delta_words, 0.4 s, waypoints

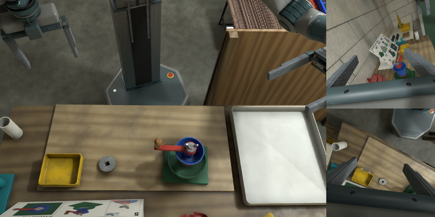R -316 626 519, 0 100 1, 94 -1 33, 128. L 324 547 362, -90 15 -40, -34 30 89, 128. Base. Camera 958, 2 87 49, 100 -2 0

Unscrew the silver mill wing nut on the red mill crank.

R right 5 up 3 away 4 tipaway 0 L right 5 away 4 tipaway 0 B501497506
